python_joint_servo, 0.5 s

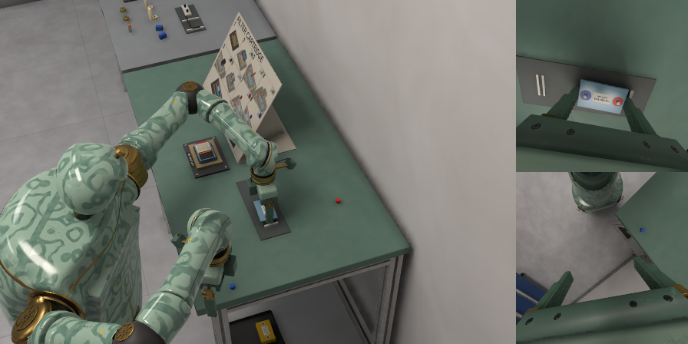R joints 132 21 -95 107 -95 106 -129, 410 -40 207, 0 0 -100, 0 100 0, 110. L joints 110 78 -105 118 119 -101 -82, 425 380 27, 0 0 -100, 45 -89 0, 79. Torso joints 244. Base. Camera 739 -895 1461, -18 69 -70, 98 21 -5
right.servo_j([2.312, 0.359, -1.659, 1.864, -1.653, 1.855, -2.258])
right.gripper.move(0.110)
left.servo_j([1.927, 1.365, -1.826, 2.065, 2.086, -1.756, -1.439])
left.gripper.move(0.079)
torso.move(0.244)
base.move(0.000, 0.000, 0.000)

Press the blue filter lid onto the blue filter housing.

left.servo_j([2.013, 1.483, -1.786, 2.126, 2.209, -1.913, -1.233])
left.gripper.move(0.071)
